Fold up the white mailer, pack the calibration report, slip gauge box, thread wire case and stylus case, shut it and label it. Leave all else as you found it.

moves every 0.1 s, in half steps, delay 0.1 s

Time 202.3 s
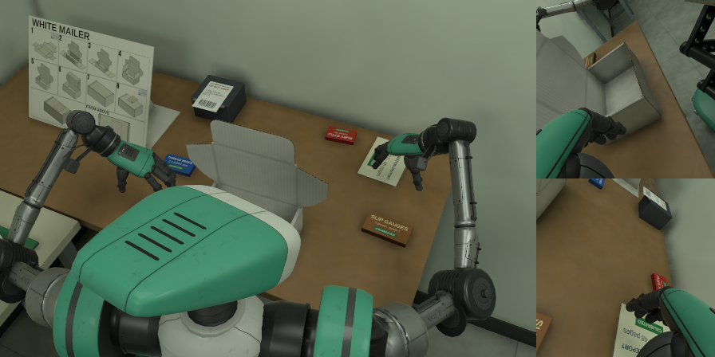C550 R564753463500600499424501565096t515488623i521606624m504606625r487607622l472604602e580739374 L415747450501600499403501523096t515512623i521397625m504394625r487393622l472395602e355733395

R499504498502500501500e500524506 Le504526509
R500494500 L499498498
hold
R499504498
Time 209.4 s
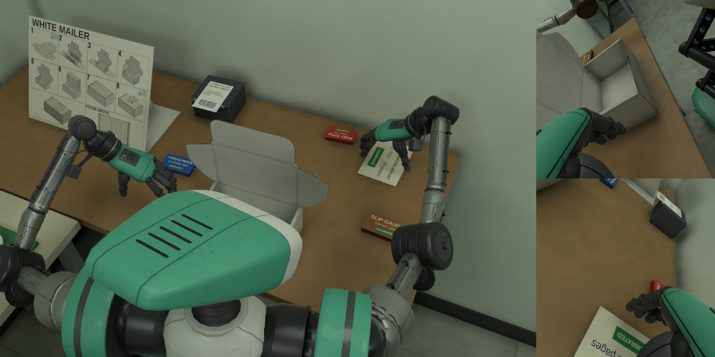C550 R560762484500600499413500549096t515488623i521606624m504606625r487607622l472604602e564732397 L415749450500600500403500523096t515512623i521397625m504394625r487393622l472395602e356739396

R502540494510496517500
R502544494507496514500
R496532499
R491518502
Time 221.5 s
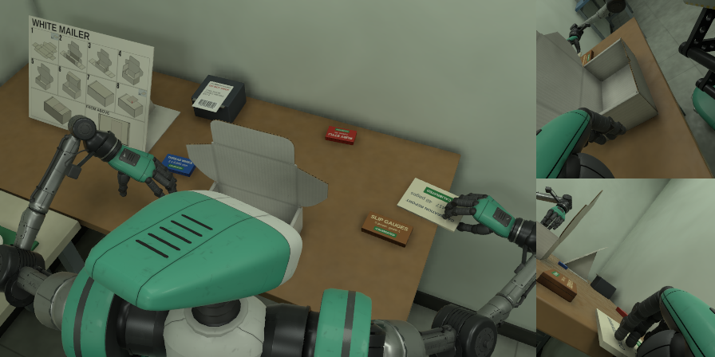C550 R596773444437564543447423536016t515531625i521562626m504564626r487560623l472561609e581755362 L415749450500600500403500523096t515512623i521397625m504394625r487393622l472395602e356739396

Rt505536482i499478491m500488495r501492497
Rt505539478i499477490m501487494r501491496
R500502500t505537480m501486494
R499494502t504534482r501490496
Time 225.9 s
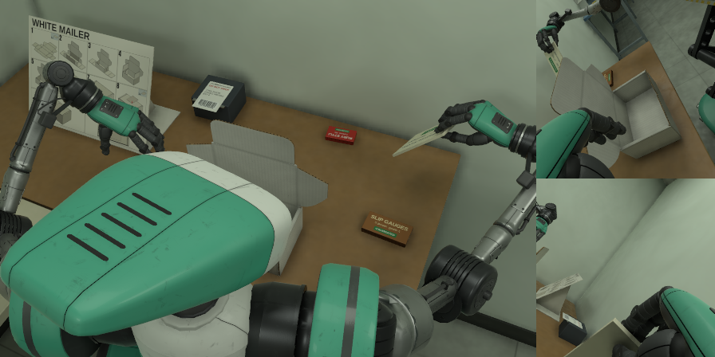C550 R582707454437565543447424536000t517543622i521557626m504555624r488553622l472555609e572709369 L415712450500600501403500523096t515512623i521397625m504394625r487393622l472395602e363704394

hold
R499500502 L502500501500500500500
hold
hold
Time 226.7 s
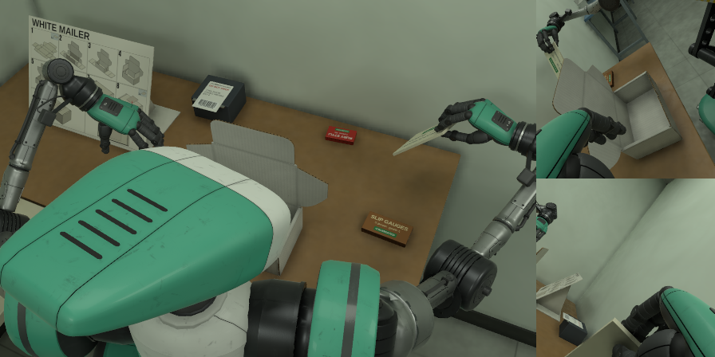C550 R582707454437565543446424537000t517543622i521558626m504555624r488552621l472555609e572709369 L415712450500600500403500523096t515512623i521397625m504394625r487393622l472395602e364705394

hold
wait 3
Ri498470483
hold
hold
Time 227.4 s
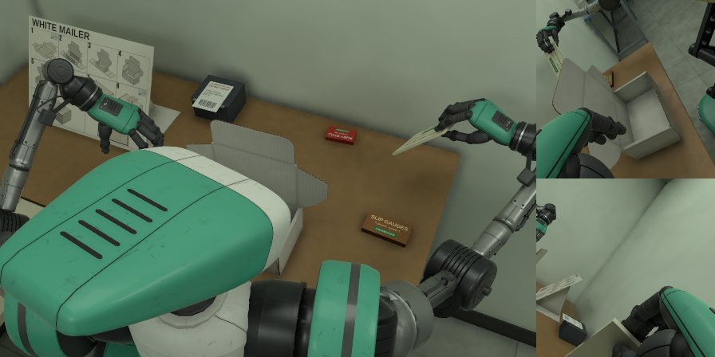C550 R582707454436565542447424537000t517543622i521557626m504555624r488552621l472555609e572709369 L415712450500600500403500523096t515512623i521397625m504394625r487393622l472395602e364705394

R474508466506490500500
R449518435511480499500
R437522419513478499500e482574442
R437520419513476499500e494560430
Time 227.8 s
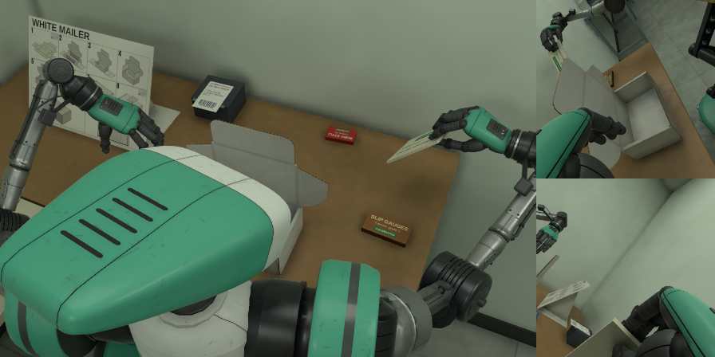C550 R577709447434563540444423530000t517543622i521557626m504555624r488552621l472555609e569716365 L415712450500600500403500523096t515512623i521397625m504394625r487393622l472395602e364705394

R435522418513474499500e499550427
R436522421510476501500e499540425
R436522423510476501500e502530422
R434522422510476503500e498526423
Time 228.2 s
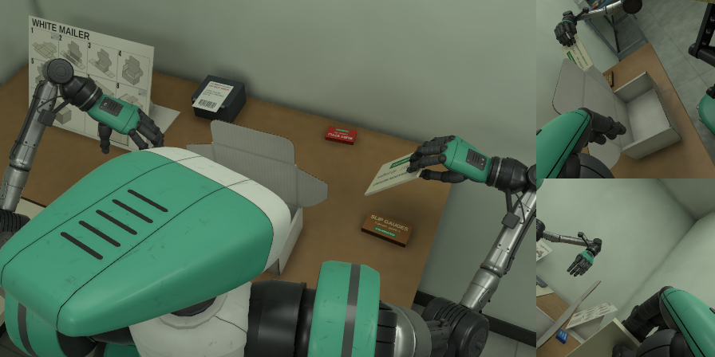C550 R563714430429561535439422514000t517543622i521557626m504555624r488552621l472555609e568728349 L415712450500600500403500523096t515512623i521397625m504394625r487393622l472395602e364705394

R432522422509480505500e482532429
R431520424509486505500
R426520427507492506500
R423520432504494507500
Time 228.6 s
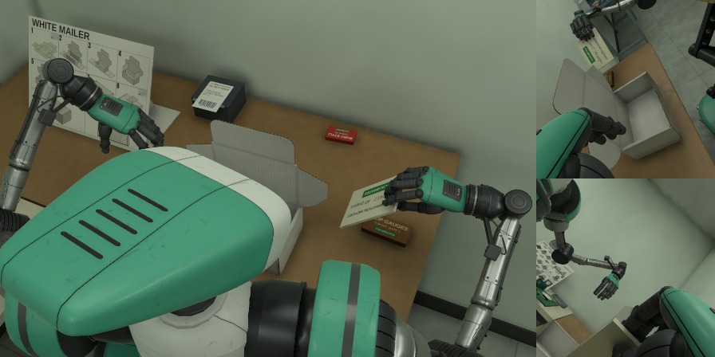C550 R549719414424558530439420500000t517543622i521557626m504555624r488552621l472555609e565735333 L415712450500600500403500523096t515512623i521397625m504394625r487393622l472395602e364705394

R420516452502496507500
R416510473
R410504503
R406500525
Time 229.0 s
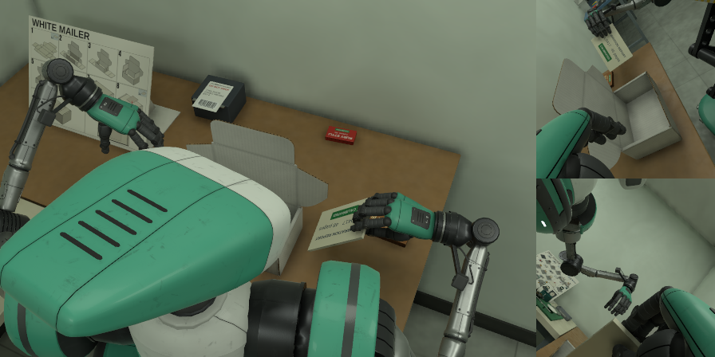C550 R532722403421555529442418497000t517543622i521557626m504555624r488552621l472555609e554741322 L415712450500600500403500523096t515512623i521397625m504394625r487393622l472395602e364705394

R405496539501500498500
R406496543499500496500
R405496545497500495500
R405496545498502493500
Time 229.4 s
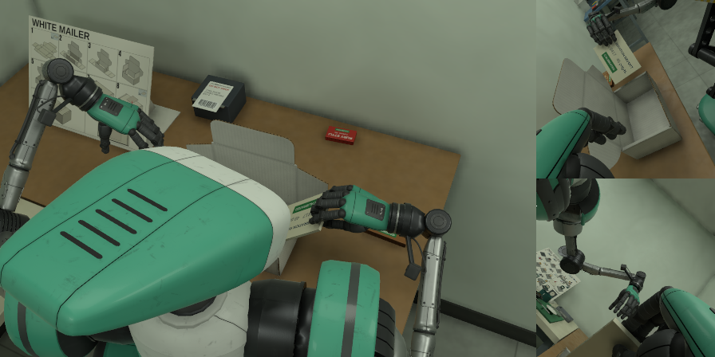C550 R509722411422557528441420498000t517543622i521557626m504555624r488552621l472555609e547744328 L415712450500600500403500523096t515512623i521397625m504394625r487393622l472395602e364705394

R405496547496502491500
R407496548495502488500
R406496549495502486500
R411498545497502487500
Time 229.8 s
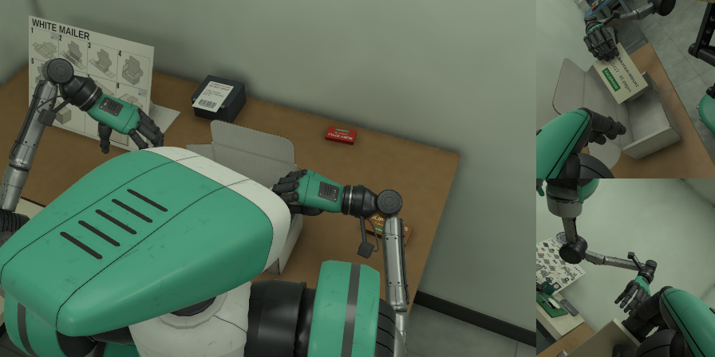C550 R491722420426562526436423500000t517543622i521557626m504555624r488552621l472555609e545745336 L415712450500600500403500523096t515512623i521397625m504394625r487393622l472395602e364705394

R445498529
R480498511
R499498502500500500500
hold
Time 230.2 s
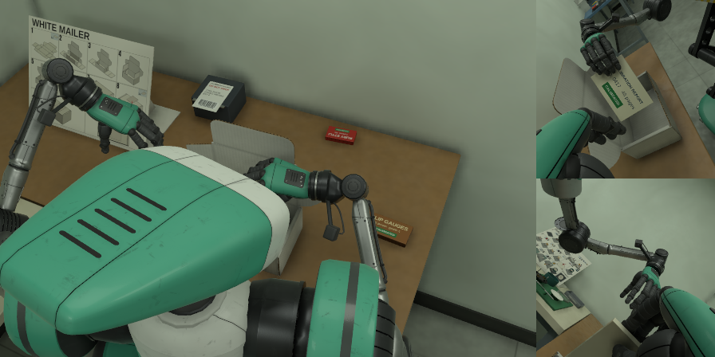C550 R479722426430567525431427502000t517543622i521557626m504555624r488552621l472555609e542744344 L415712450500600500403500523096t515512623i521397625m504394625r487393622l472395602e364705394

hold
R500500500
hold
hold
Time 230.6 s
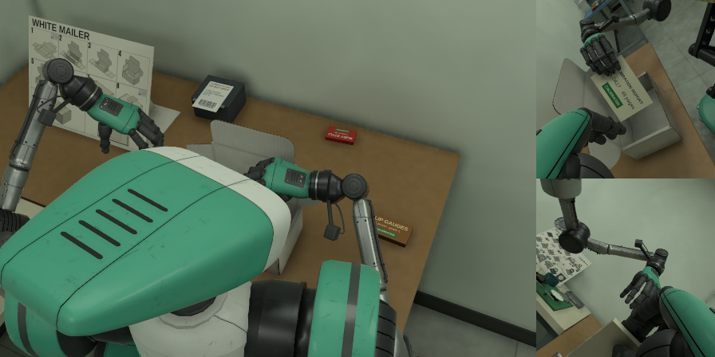C550 R479722426430567525431427502000t517543622i521557626m504555624r488552621l472555609e542744344 L415712450500600500403500523096t515512623i521397625m504394625r487393622l472395602e364705394

hold
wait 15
R499540504 L505524522496480499500t500494501i500501500m500502500r500502500l500502501e489494493
R500580508499500498500 L509548544495462497500t500488501i500506500m500508500r500507500l500506503e489498489
R500596508 L510560554493454496500t500485501i500510500m500513500r500512500l501509505e497510489
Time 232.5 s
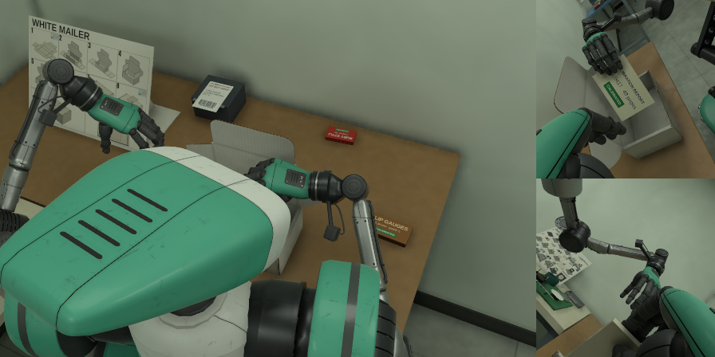C550 R479725427430567525431427502000t517543622i521557626m504555624r488552621l472555609e542745343 L416713451501600499402501518096t515511623i521398625m504394625r487394622l472396602e363704394

R498588508499502496500 L510560554493452496500t500494500i500509499m500512500r500511500
R494572507499502496500t495526485r501496498 L511560553495452497500t500495500i500503499m500505500r500509500
R493550504497502495500t497520491i499477489m501492496r500497499 L513560553495452497500l500503501
R494532500492512492500t498507497i500492497m500497499r500499500 L513560553495452497500t500491500i500503500m500501500r500503500l500504502
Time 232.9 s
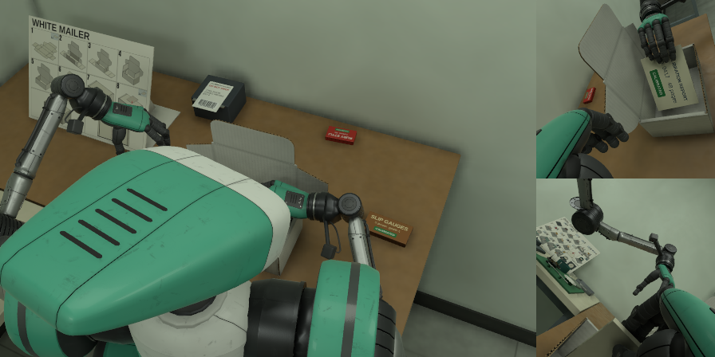C550 R479743429432569525430429503000t517543622i521557626m504555624r488552621l472555609e539746339 L418726463504600494401503483075t515498624i521409625m504408625r487407622l473404607e363707392

R498520499486524490500t500499500i500501500m500501500r500501500l500501500 L511560553495452497500t500499500i500503500m500502500l500501500
R502514499484530490500t500499500i500501500m500501500l500502500 L511560551495452497500m500503500l500502501
R502516499484528490500t500501500l500501500 L511560553495452497500
R498528499484522481500t500501500r500501500l500501500 L511562553495452497500
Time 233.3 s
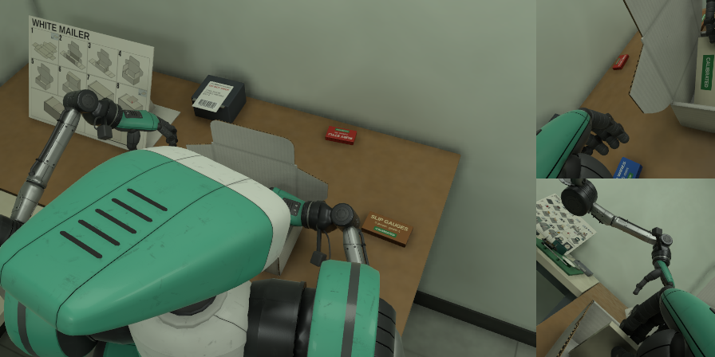C550 R478749429440575527427435520003t518540622i521559626m504557624r488554622l472556609e539747334 L420739473509599492413504451069t515494624i521411625m504409625r488410622l473407608e367712392

R495540503484514473500t499499499i500502499m500503499r500503500l500503500 L513562553495452497500
R493548504487506470500t498491500i500510499m500510500r500509499l500512500 L513562553495452497500
R491550504487502470500t498495500i500505499m500506500r500507500l500507500 L511560553495452497500
R491550504487500470500t498489501i500507500m500508501r500510500l500508500 L511560553493452496500
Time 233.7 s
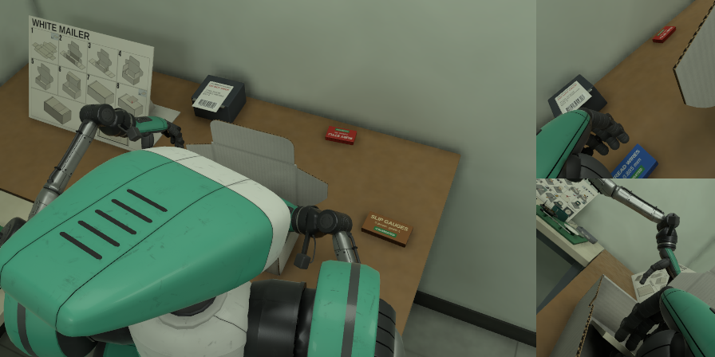C550 R478758429457587524420451535011t517535623i520563625m504561624r488557621l472561609e540746334 L423752485515598491435502424070t515495624i521411625m504410625r488410622l472409608e372716394

R493546504487500470500t498484501i500508500m500510501r500512501l500510500 L512556549494456498500
R505532497485500469500t499480500i501514500m500516501r500512500l500513500 L508536531498472499500
R519514491486500467500t499481499i501512500m501516500r500513500l501513500
R523490490488500468500t500490500i500506500m500507500r500509500
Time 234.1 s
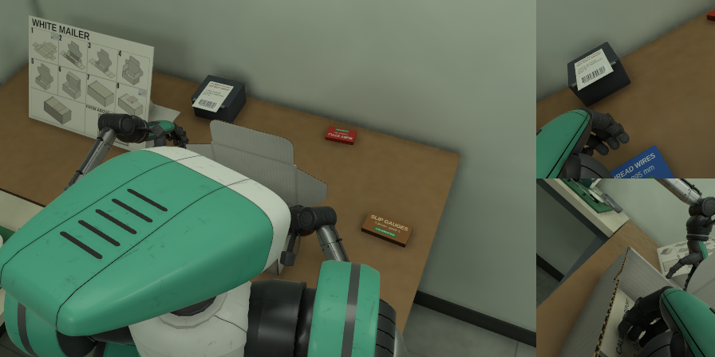C550 R478768429477596515412473539043t514517624i521575625m504575625r488572622l472575610e541745339 L425763494519598491460500408070t515495624i521411625m504410625r488410622l472409608e379719397

R517472492487500472500m500499500
R505436497490500477500t501504500
R495408503492500483500t501506500
R493396502t500506500e486482560
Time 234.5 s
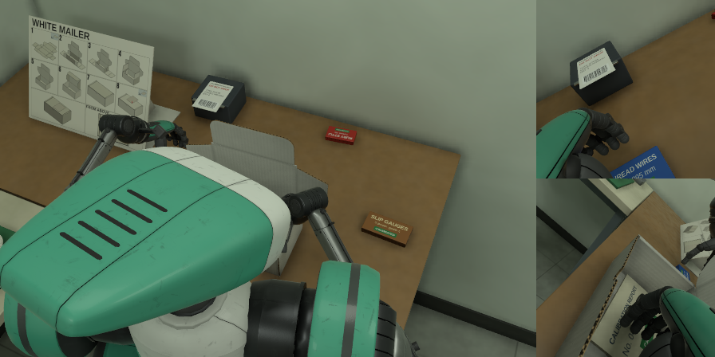C550 R482762427498600507408496540058t515508624i521581625m504581625r488581622l473582610e543743348 L425763494519598492461500408070t515495624i521411625m504410625r488410622l472409608e379719397

R501404496499500498500t500499500i500504500m500504500r500504500l500504500e488486544
R529436475500504500500t500492500i500509500m500510500r500510500l500507499
R560470454500506500500t500489500i500511500m500511500r500511500l500508499
R579492438498508501500i500507500
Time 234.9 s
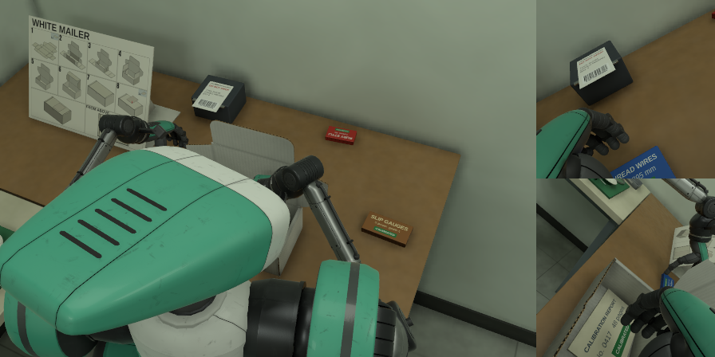C550 R484743426502600505409500541061t515509624i521585625m504585625r487585622l473587609e542740356 L425763494519598492461500408070t515495624i521411625m504410625r488410622l472409608e379719397

R584498433498510501500l500503499
R585502436499512502500l500503499e545504410
R585504444499514502500e536500410 L500500500
R581508461498522501500e526496418
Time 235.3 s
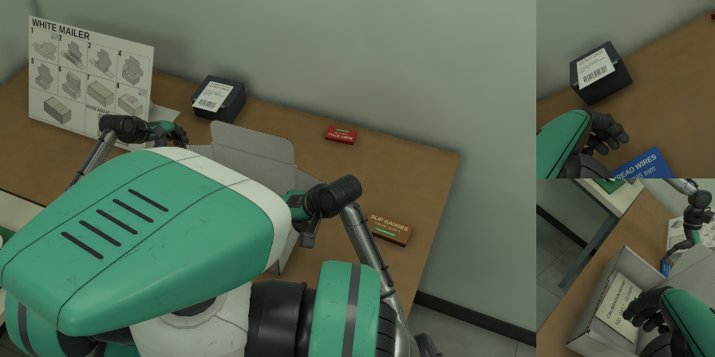C550 R501742412501600505412498548076t515501624i521592625m504592625r487592622l473593608e553741339 L425763494519598492460500408070t515495624i521411625m504410625r488410622l472409608e379719397

R574512480498530501500
R565516497498534501500
R556518509498536501500
R550518522498540501500
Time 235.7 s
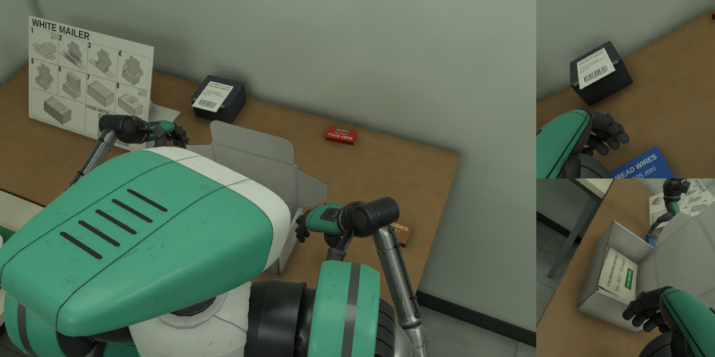C550 R517744407500600504424497565076t515501624i521592625m504592625r487592622l472595607e556740324 L425763494519598492461500408070t515495624i521411625m504410625r488410622l472409608e379719397

R548520529498544501500
R549520534499546504500
R550522536499548504500e476512496
R548522536499548504500e472512503
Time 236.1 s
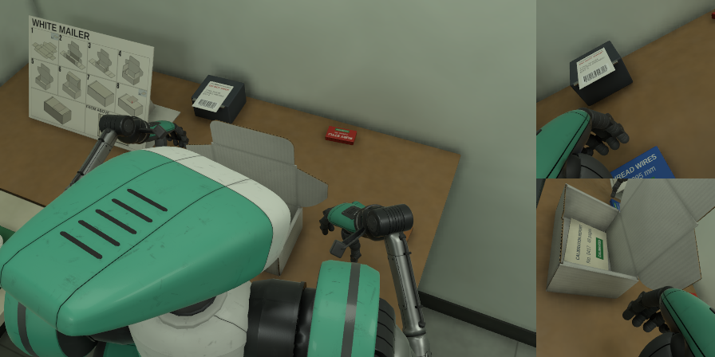C550 R527748413498600502448497585076t515501624i521592625m504592625r487592622l472595607e554741321 L425763494519598492461500408070t515495624i521411625m504410625r488410622l472409608e379719397

R548522538499550502500
R548522538499550502500
R548522538499548502500
R550520538499548502500
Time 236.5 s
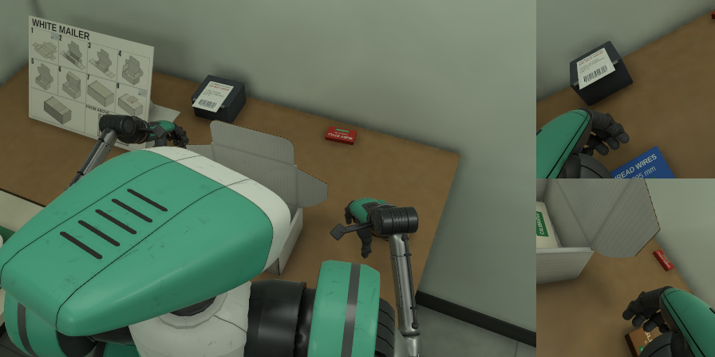C550 R537753421496600502482497598076t515501624i521592625m504592625r487592622l472595607e549744322 L425763494519598492461500408070t515495624i521411625m504410625r488410622l472409608e379719397

R548520538499550504500
R548522538499550504500
R548522538499548502500
R548522538499548502500
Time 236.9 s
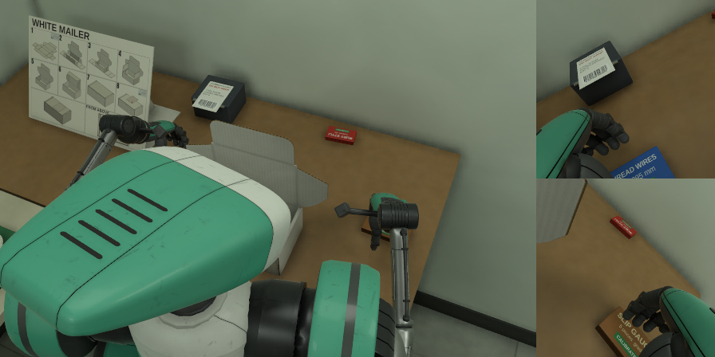C550 R548757429493600502518499598076t515501624i521592625m504592625r487592622l472595607e544746327 L425763494519598492461500408070t515495624i521411625m504410625r488410622l472409608e379719397

R545520535499546502500
R527510522500530500500
R508502508
R500500500
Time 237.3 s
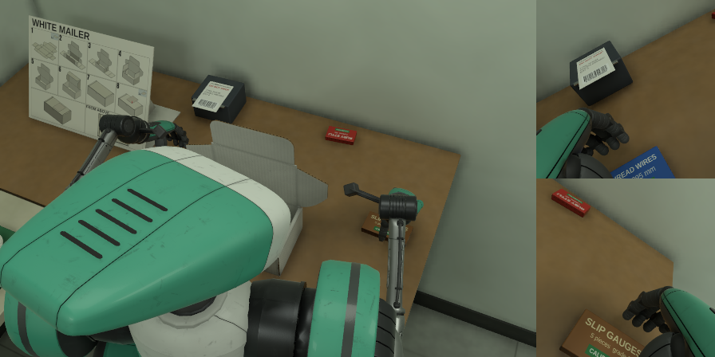C550 R557761436492600504547500588076t515501624i521592625m504592625r487593622l472595607e540746334 L425763494519598492461500408070t515495624i521411625m504410625r488410622l472409608e379719397

hold
hold
hold
hold
hold
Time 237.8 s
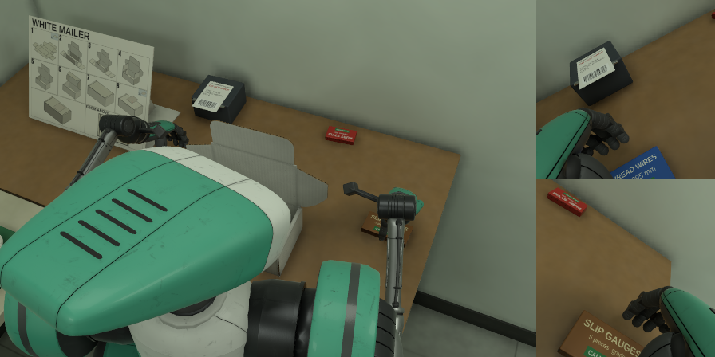C550 R557761436493600504547500588076t515501624i521592625m504592625r487593622l472595607e540746334 L425763494519598492461500408070t515495624i521411625m504410625r488410622l472409608e379719397

hold
R498514506t500504500i500499500r500496500l500496502 L501514502500496500500t500499500i500501500r500504500l500504501
R497530512502500501500t500511501i500495501m500498500 L503530505502492499500t500492500i500505500m500502500
R497534512t500504500i500497500r500498500l500499500 L503534505t500497500i500503500r500501500l500502500
R498528506t500507500i500497500m500498500r500499500l500499500 L501528502t500495500i500504500m500502500r500501500
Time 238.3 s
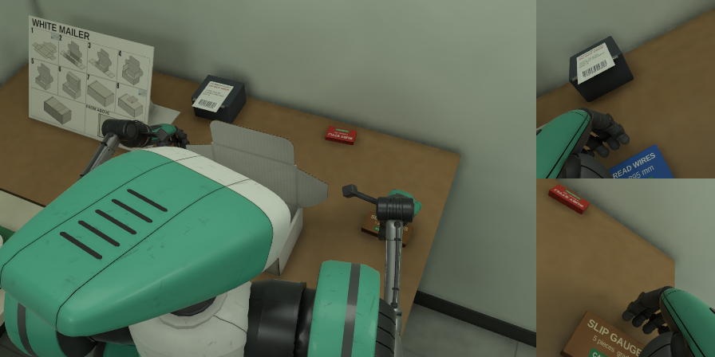C550 R556766437492600505547500588068t515507624i521589626m504591625r488589622l472591609e539746334 L425767495520598494464501407064t515491624i521414625m504411625r488413622l473412609e380720396

R499524502t500497500i500500499m500498500 L500524500t500501500i500500501m500503500
R500522500 L500522500
R501514498i500501500 L500514500i500499500
hold
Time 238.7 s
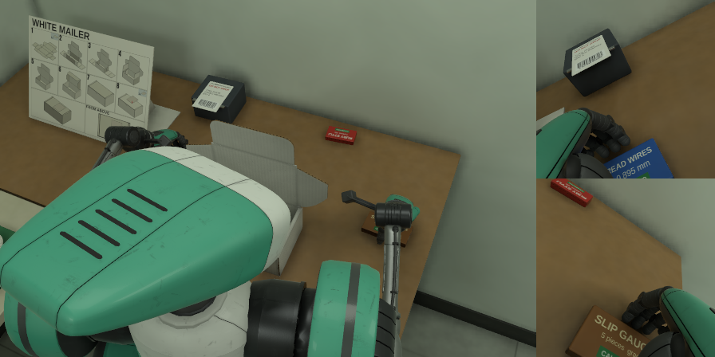C550 R556770438492600505547499588067t515506624i521588625m504589625r488589622l472591608e539747333 L425772495520598494464501407062t515491624i521414626m504414625r488414622l472412609e381722396

hold
R500504500500502500500t500502500i500496500m500497500r500497500l500495501 L500500500t500497500i500502500m500503500r500503500l500504500
Rt500508500i500491500m500491500r500492500l500492501 Lt500491500i500508500m500508500r500508500l500509500
Rt500503500i500497500m500495500r500494500l500495500 Lt500493500m500508500r500508500l500507500
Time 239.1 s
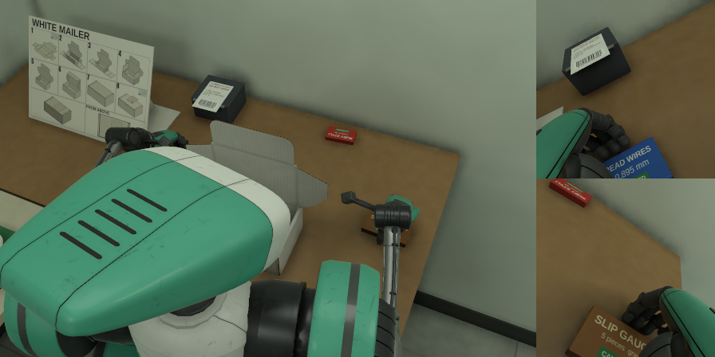C550 R556771438493600506548498588063t515507624i521584625m504586625r488585622l472585609e538747333 L425772495520598494464502407055t515488624i521417625m504418625r488417622l473417609e382722396

Rt501511500i500496500r500495500l500497500 Lt500493500i500503500m500501500
Rt501521498i500491500m500495500r500496500l500497500 Lt501485498i500507499m500503499r500504500l500503500
Rt502528496i500486499m500493500 Lt501476495i500512498m500506499
R501500498i500487498m500493499r500496499 L500496500t501476495i500513498r500504499
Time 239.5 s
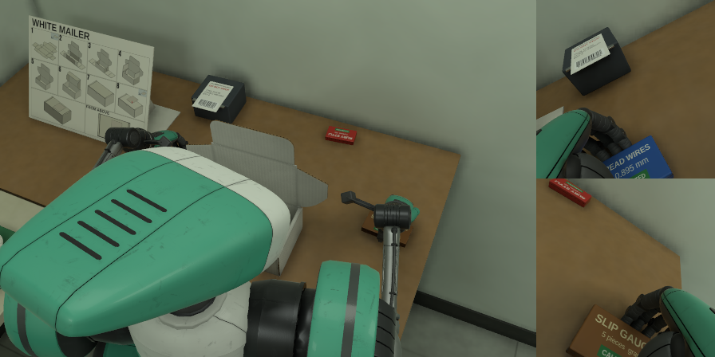C550 R556771438493600506548499588052t515515625i521581625m504582625r487581622l472581609e538747333 L425772495520598494464502407046t516482624i521421625m504421625r488422622l472422609e382722396

R501484498t501525495i500484498m500491499l500496500 L500480500t501475494i500515498m500508499l500502500
R500464500 L500462500r500504499l500503500
R499450502r500496500 L500452500
R500450500t500526494 L501454498t500475494
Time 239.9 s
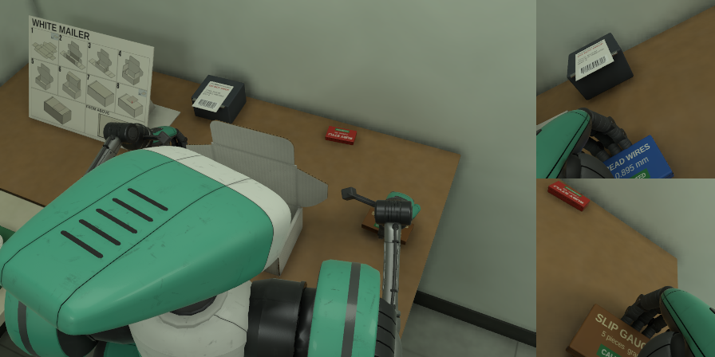C550 R556765438493600505548499588050t516515625i521580625m504580625r487580621l472578609e539747334 L425766495520598494464502407045t516482624i521422625m504422625r487423621l472424609e380721396

R501468498 L498470499
hold
hold
hold
R478484480501480498500 L497488479500518500500
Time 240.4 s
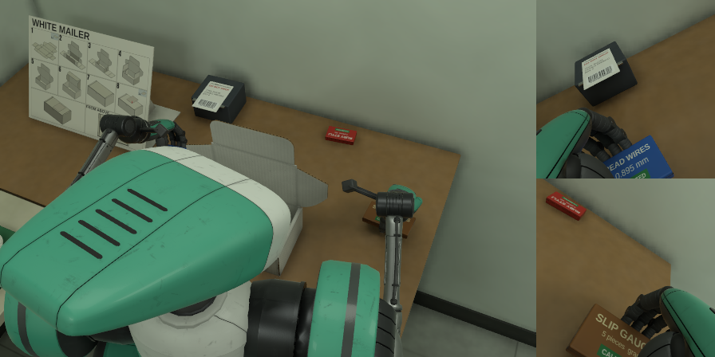C550 R556761438493600505548499588050t516515624i521580625m504581625r487581622l472578609e540746336 L425762495520598494464501407045t516482624i521422625m504422625r487423621l472424609e379720397

R456470461501460498500t500525495 L494478459502536501500
R447464451500452500500 L490472452504544501500
R447464449500450500500t499524495i500486498m500493499 L488474451504546501500
R449466451500450500500t499523495 L490474452502546501500
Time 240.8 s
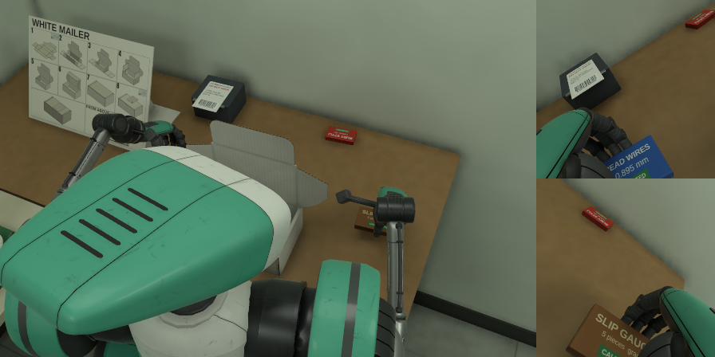C550 R549756431493600504527498596050t516515625i521580626m504580625r487580622l472577609e542746330 L424759488518598491445502416045t516482624i521422625m504422625r487423621l472424609e375719394

R446466453500450500500 L492474452501546502500
R446468455498450499500 L492474452501546502500t499475493
R445468456498452499500i499487498 L490472452502546501500
R440472459500452500500 L490474452502546501500
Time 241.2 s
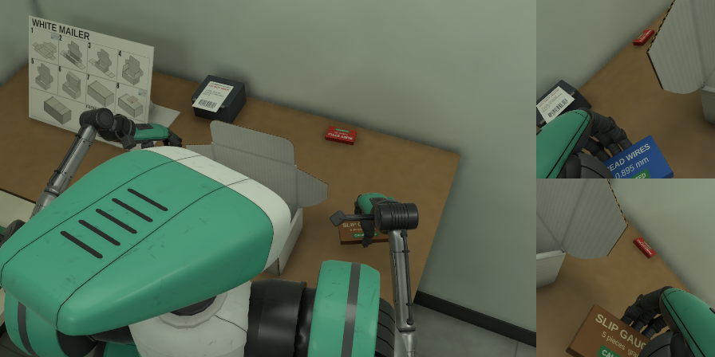C550 R538749421493600502491498600051t515514624i521580625m504580625r487581622l472577609e547744324 L422753478513598488421503439045t516482624i521422625m504422625r487423621l472424609e371716393

R436476467499452502500e509498506 L490474452502546501500
R428480475498452501500e505500520 L490474452502546501500
R420482483498450499500e506498533 L490474452501546502500
R413488493500450500500e503498542 L490474452501546502500
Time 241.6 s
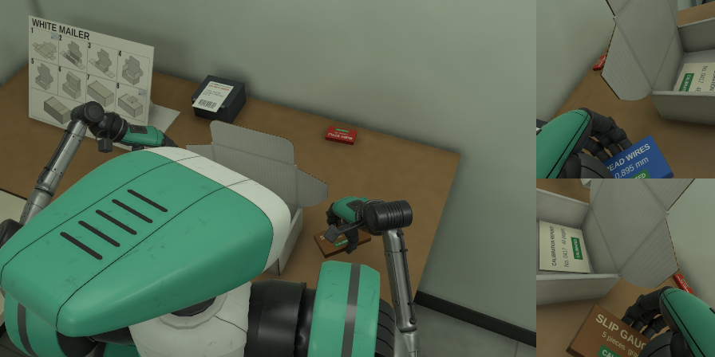C550 R524744414493600499457498590051t515514624i520580625m504580625r487580622l472577609e550744325 L420748468508599487405504468045t516482624i521422625m504422625r487423621l472424609e368714392

R411494501500450500500e494500552 L491476454502544501500
R409496507500454500500 L493484471500528500500
R408494511500458500500 L497492489
R408496519499462502500 Lt498475494l501502500
